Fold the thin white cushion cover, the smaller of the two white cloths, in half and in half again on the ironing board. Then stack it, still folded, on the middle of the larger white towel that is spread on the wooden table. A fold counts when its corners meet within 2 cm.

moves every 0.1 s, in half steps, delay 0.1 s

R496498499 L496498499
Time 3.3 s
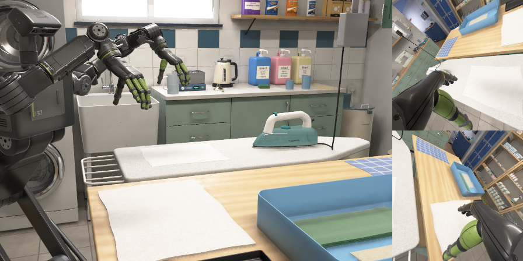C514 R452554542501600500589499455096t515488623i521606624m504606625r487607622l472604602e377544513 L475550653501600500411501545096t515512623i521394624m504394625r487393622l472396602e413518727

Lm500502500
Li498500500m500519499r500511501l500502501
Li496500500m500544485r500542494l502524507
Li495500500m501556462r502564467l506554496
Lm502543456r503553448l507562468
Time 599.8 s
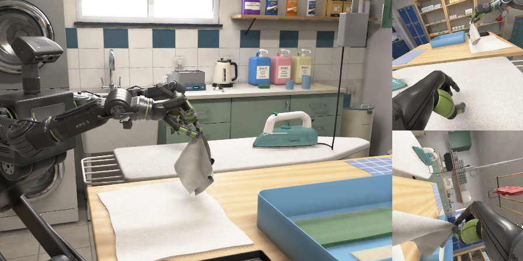C514 R501568510574561473562452562000t515539623i517553625m507545563r490543556l478542551e382575517 L481600644476589461436515575017t515476624i515431625m506457574r490460566l479461560e424580730

R471510472
R473512472
R473512472
R473514472
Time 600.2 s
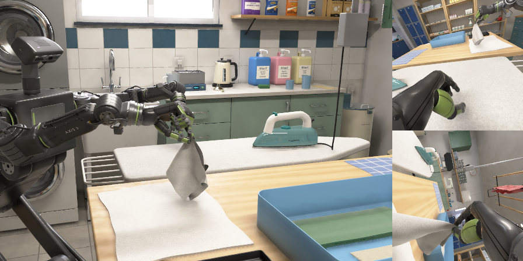C514 R496570504574561473562452562000t515539623i517553624m507545563r490543556l478542551e377578512 L481600644476589461436515575017t515476624i515431625m506457574r490460566l479461560e424580730

R474514475e477508481
R476514477
R483510482
R491504494
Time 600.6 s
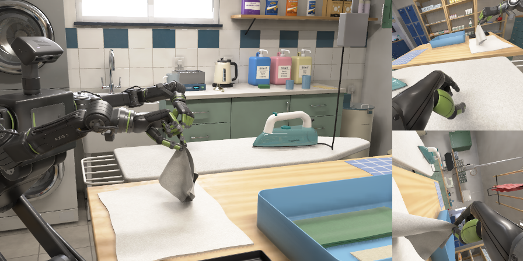C514 R491574499574561473562452562000t515539623i517553624m507545563r490543556l478542551e372581507 L481600644476589461436515575017t515476624i515431625m506457574r490460566l479461560e424580730

hold
hold
hold
hold
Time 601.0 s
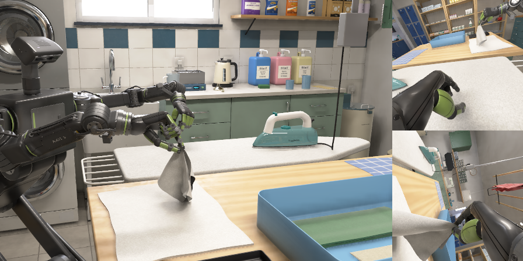C514 R490575498574561473562452562000t515539623i517553624m507545563r490543556l478542551e371582507 L481600644476589461436515575017t515476624i515431625m506457574r490460566l479461560e424580730

hold
hold
hold
hold
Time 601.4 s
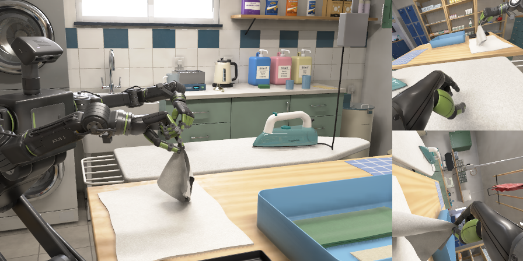C514 R490575498574561473562452562000t515539623i517553624m507545563r490543556l478542551e371582507 L481600644476589461436515575017t515476624i515431625m506457574r490460566l479461560e424580730

hold
hold
hold
hold
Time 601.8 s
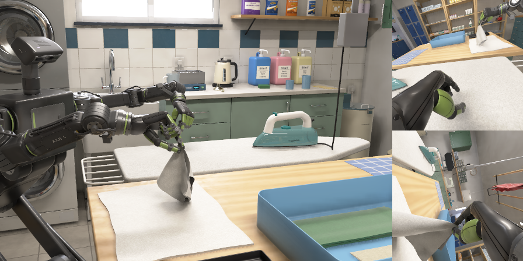C514 R490575498574561473562452562000t515539623i517553624m507545563r490543556l478542551e371581507 L481600644476589461436515575017t515476624i515431625m506457574r490460566l479461560e424580730

hold
hold
hold
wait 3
R489504492
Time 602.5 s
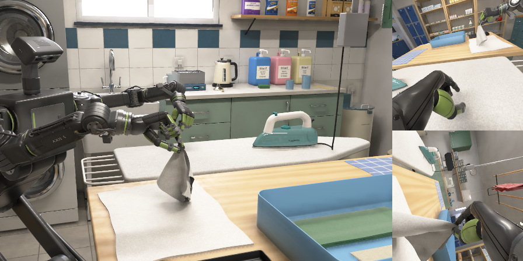C514 R490575498574561473562452562000t515539623i517553624m507545563r490543556l478542551e371581507 L481600644476589461436515575017t515476624i515431625m506457574r490460566l479461560e424580730

R483510482
R478516475
R474520475
R471522472
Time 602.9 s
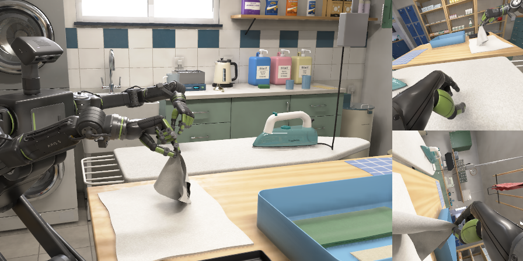C514 R487578495574561473562452562000t515539623i517553624m507545563r490543556l478542551e369583505 L481600644476589461436515575017t515476624i515431625m506457574r490460566l479461560e424580730

R471524472
R471526470
R471528472
R473526472
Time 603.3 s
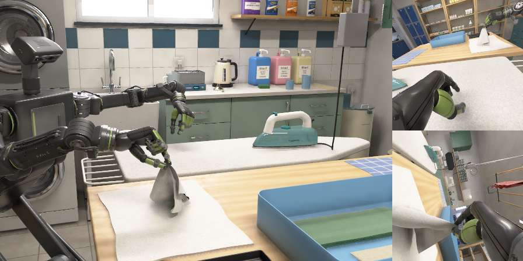C514 R481584488574561473562452562000t515539623i517553624m507545563r490543556l478542551e363588503 L481600644476589461436515575017t515476624i515431625m506457574r490460566l479461560e424580730

R476524477
R487514485
R495502495
hold
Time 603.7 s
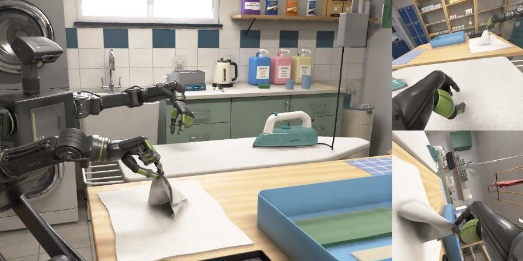C514 R477588484574561473562452562000t515539623i517553624m507545563r490543556l478542551e360591501 L481600644476589461436515575017t515476624i515431625m506457574r490460566l479461560e424580730

R498498502
hold
hold
hold
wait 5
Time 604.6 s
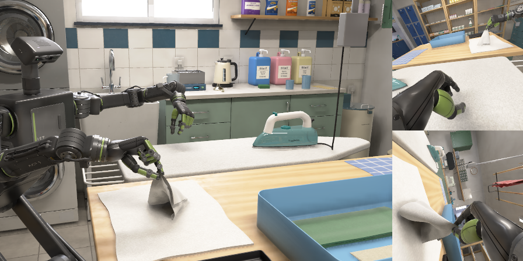C514 R477588484574561473562452562000t515539623i517553624m507545563r490543556l478542551e360591501 L481600644476589461436515575017t515476624i515431625m506457574r490460566l479461560e424580730

hold
hold
hold
hold
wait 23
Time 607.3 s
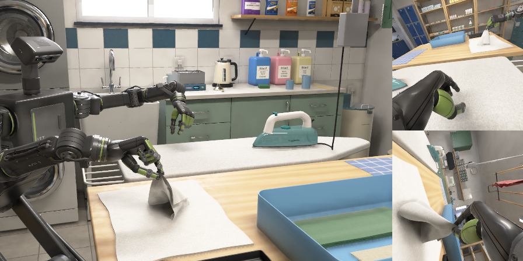C514 R477588484574561473562452562000t515539623i517553624m507545563r490543556l478542551e360591501 L481600644476589461436515575017t515476624i515431625m506457574r490460566l479461560e424580730

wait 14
R496496499 L498496500
R496486499e498486500 L498486500e502490498
R498472500e500470500 L498472500e500474498
R498456500e500458500 L498458500e500458500
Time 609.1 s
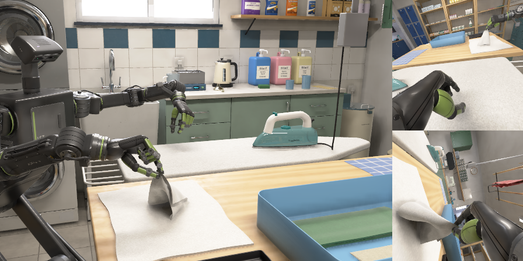C514 R477586484574561473562452562000t515539623i517553624m507545563r490543556l478542551e359590501 L481598644476589461436515575017t515476624i515431625m506457574r490460566l479461560e424580730

R498448500e502454500 L496448499e502458498
R496448499e504456501 L496446499e503462496
R496452501e502456500 L498452500e502460498
R498454502e502456500 L498454500e502456498
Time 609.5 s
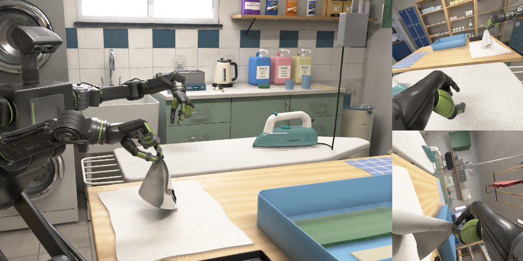C514 R477576484574561473562452562000t515539623i517553624m507545563r490543556l478542551e360581501 L481588644476589461436515575017t515476624i515431625m506457574r490460566l479461560e424571730

R498458500e502460500 L498458500e500460500
R498462500e504466503 L498462502e500464498
R498462500e502462502 L498460502e500462500
R498456502e500456500 L498456500e500456498
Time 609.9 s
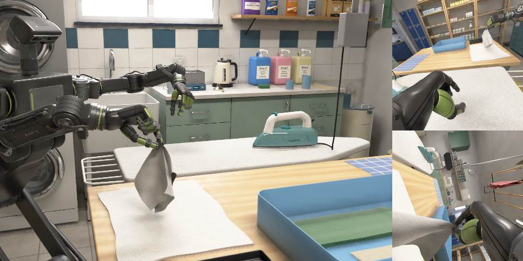C514 R477567484574561473562452562000t515539623i517553624m507545563r490543556l478542551e360572501 L481579644476589461436515575017t515476624i515431625m506457574r490460566l479461560e424562730

R496456499e500458500 L496456499e502458498
R496466499e502464500 L496466499e500462498
R496480499e500476502 L498480500e500472500
L498492500
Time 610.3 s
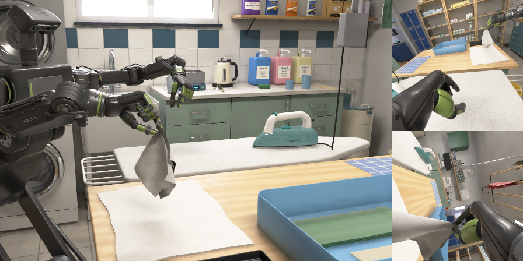C514 R477559484574561473562452562000t515539623i517553624m507545563r490543556l478542551e359563501 L481571644476589462436515575017t515476624i515431625m506457574r490460566l479461560e424553730

hold
hold
hold
hold
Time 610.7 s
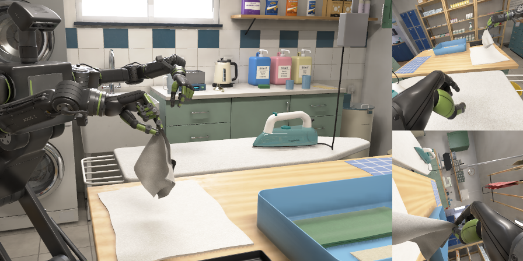C514 R477559484574561473562452562000t515539623i517553624m507545563r490543556l478542551e359562501 L481571644476589461436515575017t515476624i515431625m506457574r490460566l479461560e424552730

hold
hold
hold
hold
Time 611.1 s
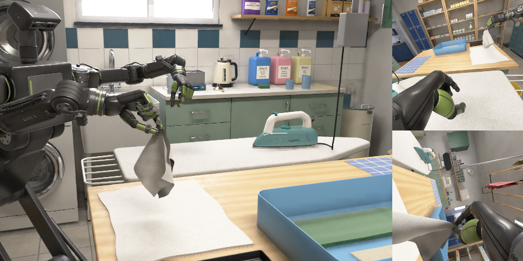C514 R477559484574561473562452562000t515539623i517553624m507545563r490543556l478542551e359562501 L481571644476589461436515575017t515476624i515431625m506457574r490460566l479461560e424552730

hold
hold
hold
hold
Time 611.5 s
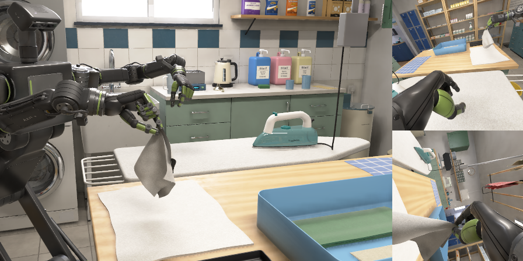C514 R477559484574561473562452562000t515539623i517553624m507545563r490543556l478542551e359562501 L481571644476589461436515575017t515476624i515431625m506457574r490460566l479461560e424552730

hold
hold
hold
hold
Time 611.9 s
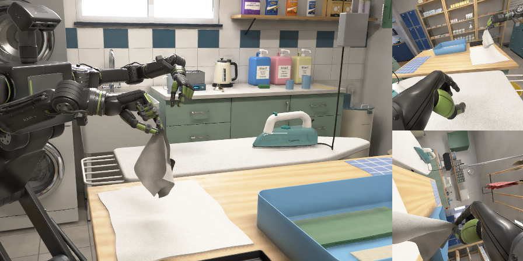C514 R477559484574561473562452562000t515539623i517553624m507545563r490543556l478542551e359562501 L481571644476589461436515575017t515476624i515431625m506457574r490460566l479461560e424552730

hold
hold
hold
hold
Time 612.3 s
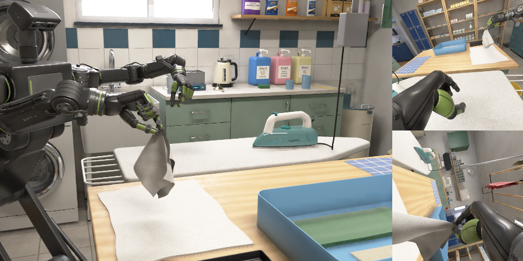C514 R477559484574561473562452562000t515539623i517553624m507545563r490543556l478542551e359562501 L481571644476589461436515575017t515476624i515431625m506457574r490460566l479461560e424552730

hold
hold
hold
hold
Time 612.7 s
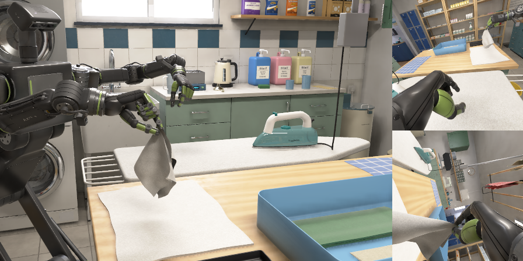C514 R477559484574561473562452562000t515539623i517553624m507545563r490543556l478542551e359562501 L481571644476589461436515575017t515476624i515431625m506457574r490460566l479461560e424552730

hold
hold
hold
hold
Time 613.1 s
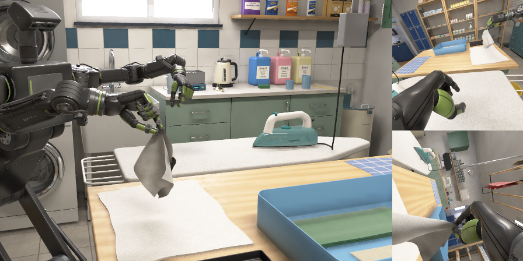C514 R477559484574561473562452562000t515539623i517553624m507545563r490543556l478542551e359562501 L481571644476589461436515575017t515476624i515431625m506457574r490460566l479461560e424552730

hold
hold
hold
hold
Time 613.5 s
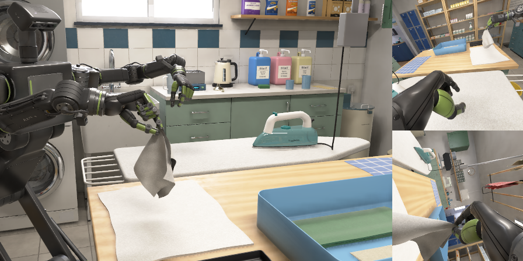C514 R477559484574561473562452562000t515539623i517553624m507545563r490543556l478542551e359562501 L481571644476589461436515575017t515476624i515431625m506457574r490460566l479461560e424552730

hold
hold
hold
hold
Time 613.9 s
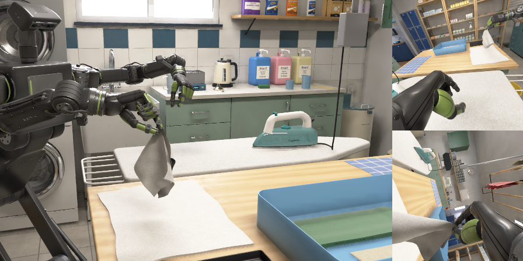C514 R477559484574561473562452562000t515539623i517553624m507545563r490543556l478542551e359562501 L481571644476589461436515575017t515476624i515431625m506457574r490460566l479461560e424552730

hold
R504498509495498503500
R510498520490498508500
R517496530485498513500
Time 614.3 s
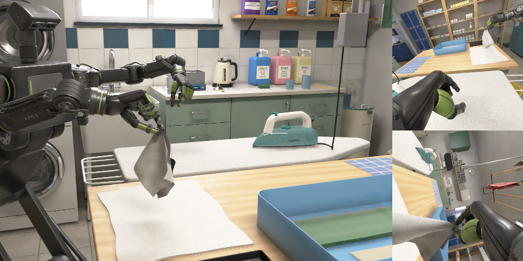C514 R478559485573562472562455564000t515539623i517553625m507545563r490543556l478542551e360562501 L481571644476589461436515575017t515476624i515431625m506457574r490460566l479461560e424552730

R520496534481496517500
R521496537478494518500
R523498539478496520500
R525498541478496520500
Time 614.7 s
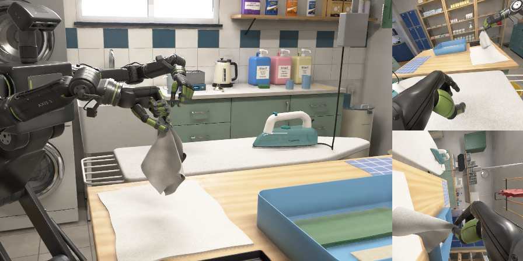C514 R483559493566566465565473571000t515539623i517553625m507545563r490543556l478542551e366556504 L481571644476589461436515575017t515476624i515431625m506457574r490460566l479461560e424552730

R525498541478496520500
R523498541478496520500
R523498541478496520500
R523498539478496518500
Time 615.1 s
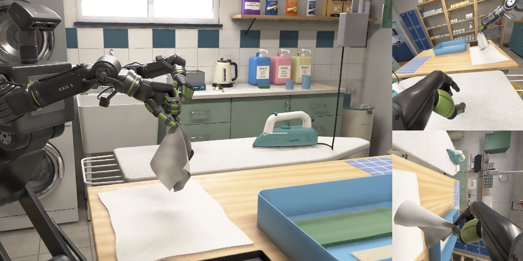C514 R488560501557569455565495576000t514539623i517553625m507545563r490543556l478542551e375549510 L481571644476589461436515575017t515476624i515431625m506457574r490460566l479461560e424552730

R523498539478494518500
R522498535480496519500
R518498532482496517500
R513498527486496511500
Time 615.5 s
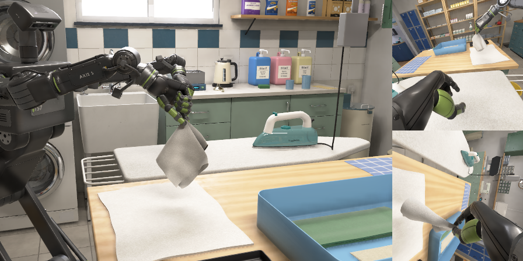C514 R494560509549569446562516577000t514539623i517553625m507545563r490543556l478542551e384542520 L481571644476589461436515575017t515476624i515431625m506457574r490460566l479461560e424552730

R507498518488498508500
R500498508493500505500
R498496502
R496498499
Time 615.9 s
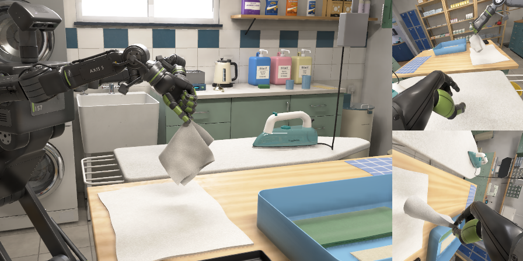C514 R496560512546567442560525576000t514540623i517553625m507545563r490543556l478542551e389539528 L481571644476589461436515575017t515476624i515431625m506457574r490460566l479461560e424552730

hold
hold
hold
hold
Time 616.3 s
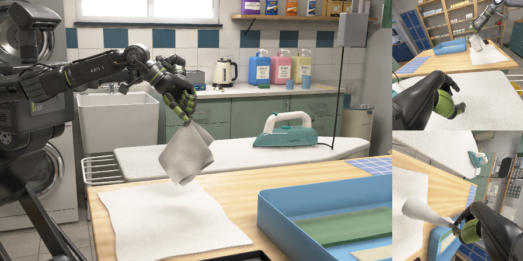C514 R496560512546567442560525576000t514540623i517553625m507545563r490543556l478542551e390538528 L481571644476589461436515575017t515476624i515431625m506457574r490460566l479461560e424552730

hold
hold
hold
hold
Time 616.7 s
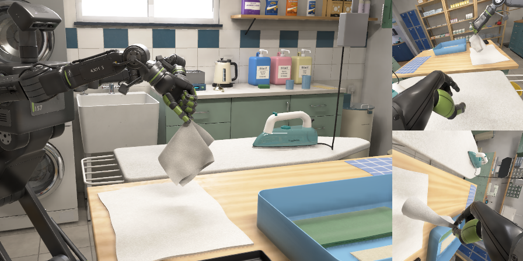C514 R496560512546567442560525576000t514540623i517553625m507545563r490543556l478542551e390538528 L481571644476589461436515575017t515476624i515431625m506457574r490460566l479461560e424552730

hold
hold
hold
hold
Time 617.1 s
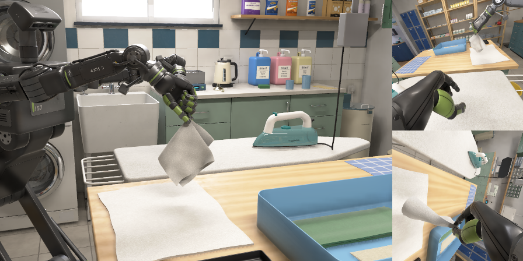C514 R496560512546567442560525576000t514539623i517553625m507545563r490543556l478542551e390538528 L481571644476589461436515575017t515476624i515431625m506457574r490460566l479461560e424552730

hold
hold
hold
hold
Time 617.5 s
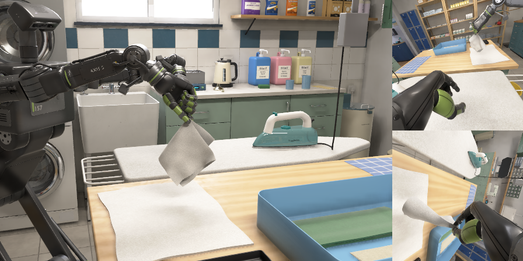C514 R496560512546567442560525576000t514539623i517553625m507545563r490543556l478542551e390538528 L481571644476589461436515575017t515476624i515431625m506457574r490460566l479461560e424552730

hold
hold
hold
hold
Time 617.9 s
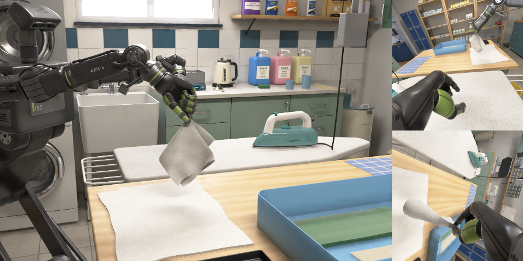C514 R496560512546567442560525576000t514540623i517553625m507545563r490543556l478542551e390538528 L481571644476589461436515575017t515476624i515431625m506457574r490460566l479461560e424552730

hold
hold
hold
hold
